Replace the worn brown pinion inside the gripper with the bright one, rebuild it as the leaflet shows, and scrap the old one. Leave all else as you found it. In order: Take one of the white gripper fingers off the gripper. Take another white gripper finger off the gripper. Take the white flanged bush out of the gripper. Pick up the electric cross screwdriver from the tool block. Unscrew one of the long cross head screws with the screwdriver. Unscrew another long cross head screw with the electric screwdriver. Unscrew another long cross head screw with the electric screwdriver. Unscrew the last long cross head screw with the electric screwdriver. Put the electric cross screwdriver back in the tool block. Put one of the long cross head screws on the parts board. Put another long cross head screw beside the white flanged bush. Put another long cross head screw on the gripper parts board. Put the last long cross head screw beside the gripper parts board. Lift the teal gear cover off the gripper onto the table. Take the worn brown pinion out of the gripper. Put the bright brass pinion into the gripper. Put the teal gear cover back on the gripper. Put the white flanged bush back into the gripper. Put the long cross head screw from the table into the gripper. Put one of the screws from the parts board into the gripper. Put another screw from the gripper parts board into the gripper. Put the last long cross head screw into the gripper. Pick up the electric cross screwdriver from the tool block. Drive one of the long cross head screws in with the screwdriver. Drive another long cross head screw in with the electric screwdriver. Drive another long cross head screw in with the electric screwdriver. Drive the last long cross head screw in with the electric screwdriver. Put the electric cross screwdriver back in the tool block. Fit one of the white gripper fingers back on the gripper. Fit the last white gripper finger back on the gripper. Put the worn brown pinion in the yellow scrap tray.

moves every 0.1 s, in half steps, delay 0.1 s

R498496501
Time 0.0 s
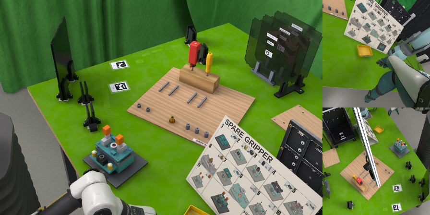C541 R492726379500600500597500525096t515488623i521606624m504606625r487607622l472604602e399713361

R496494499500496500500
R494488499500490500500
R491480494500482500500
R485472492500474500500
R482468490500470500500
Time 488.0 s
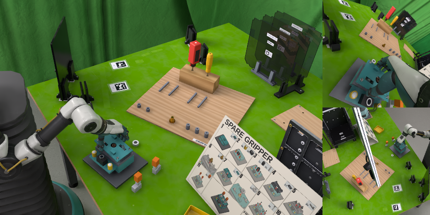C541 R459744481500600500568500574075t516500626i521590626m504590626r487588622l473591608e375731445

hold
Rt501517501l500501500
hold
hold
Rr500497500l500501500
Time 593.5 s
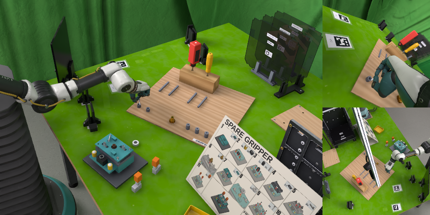C541 R482758561510599507553488584000t518538606i519552607m507544565r490542558l479541553e393710505

R498494501508498510500
R498494500511500513500
R498496501511500515500
R498496501511498515500
R500494502509498512500
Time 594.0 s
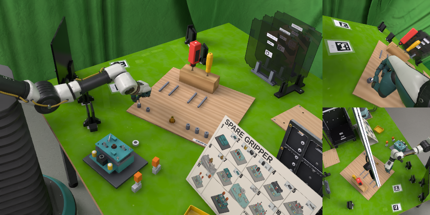C541 R482757561500599515553487584000t518538606i519552607m507544565r490542558l479541553e397708503

R498494501506500508500
R498496501
R498496501502500500500
hold
hold
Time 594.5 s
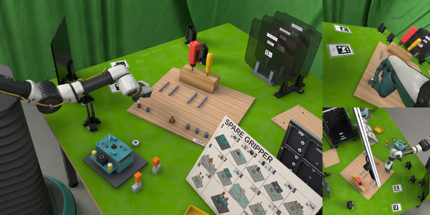C541 R481757562495598519554486583000t518538606i519552607m507544565r490542558l479541553e399707502

hold
hold
hold
hold
R496496501
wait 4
R500498500
R500500500
R500502498
R499504498
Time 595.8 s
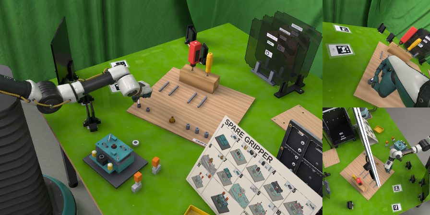C541 R482757562495598520554486583000t518538606i519552607m507544565r490542558l479541553e400707502

R498504500
R498504501
R498504501
R498506501
R498506501
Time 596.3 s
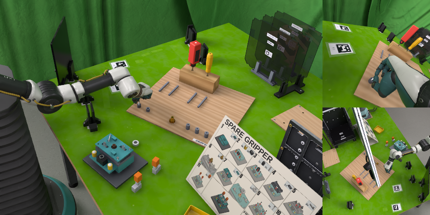C541 R482759562495598520554486583000t518538606i519552607m507544565r490542558l479541553e400707501

R498506501
R498506500
R498504500
R498502500
hold
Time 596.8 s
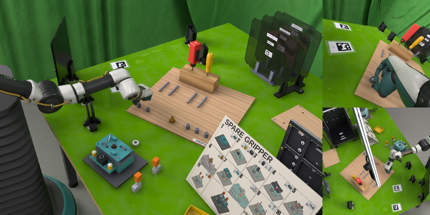C541 R482762562495598520554486583000t518538606i519552607m507544565r490542558l479541553e400706501

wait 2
R496498499t500502499i500499499
Rt499496501i499506500m500499503r500500502l501499502
Rt499490501i498514501m499500504r500498506l500499504
R498496501t499487501i498516501m500498506r500499504l500499503
Rt499490500i498515501m500498504r500499505l500499505
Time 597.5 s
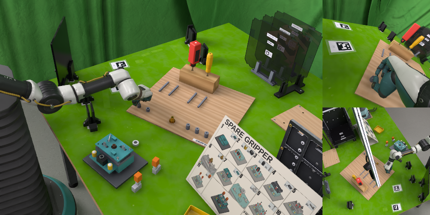C541 R482762561495598520554486583001t517535607i519557607m507543568r490542560l479540555e400707501

Ri498513501m500499504r500499504
Ri499509501m500502503
Rt500499500i499502500
Ri500497500m500501501
hold
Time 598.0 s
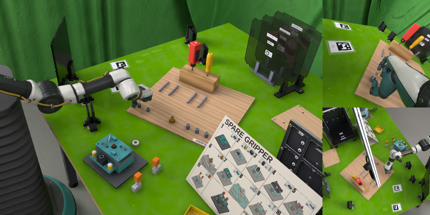C541 R482762562495598520554486583019t517525607i516574608m507543574r490540566l479539559e400706501

Ri500497500
hold
Ri500499500
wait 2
R498490500
R496484499
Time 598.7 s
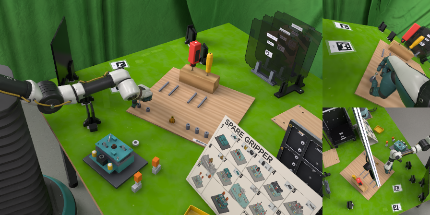C541 R482762561495598520554486583017t517524607i517570608m506544574r490540566l479539560e400707501

R497478497
R497476497
R497474497
R497474497
R496478499
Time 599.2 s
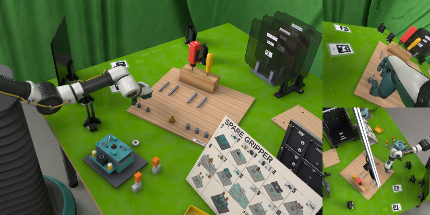C541 R481757561495598520554486583017t517524607i517569608m506544574r490540566l479539560e399708501

R496484501
R496490501
hold
hold
hold
R494486482t501504500i501495500
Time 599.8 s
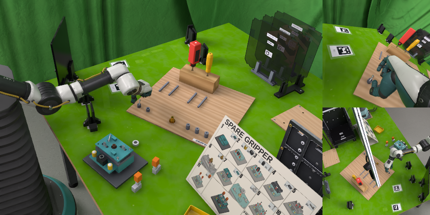C541 R481755561495598520554486583017t517524607i517569608m506544574r490540566l479539560e399708501

R489474460
R480462438t501504500i501495500
R474454424i500497500
R472450416t500502500
R472452418498500501500t500502500
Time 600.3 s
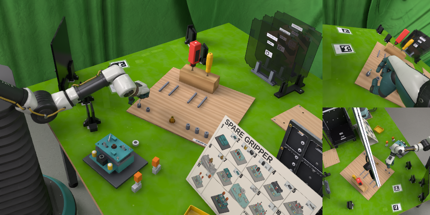C541 R478748549496598520554486583010t518529607i518564608m506543574r490540566l479539560e395715494

R470462419496508501500t500500499i501497499r500500499
R471474423494518501500t500501500i500499500r500501500
R470484427492524500500t500502499i500497499r500500499l500500499
R473484430492528500500t500501500i500501500r500500501l499500500
R473486430490532500500l500500501
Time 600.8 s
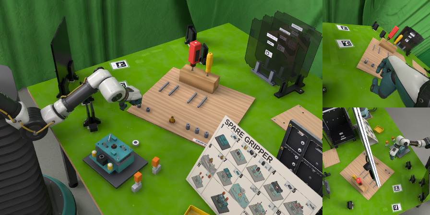C541 R472740528498599516562488577007t518531606i518562607m507543574r490540566l479539559e388723481

R475486431490532500500i500502501l500500501
R473486430488530499500
R473484430488530499500r500500499
R471484430490532500500
R473484432490530500500
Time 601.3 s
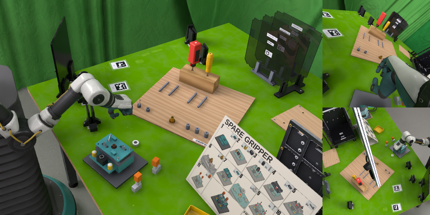C541 R466737510502600508581494558007t518531606i518563608m507543574r490540567l479539560e379728472

R480488446492524500500
R486492464494518501500
R491496484
R497496495
R500498502498500500500
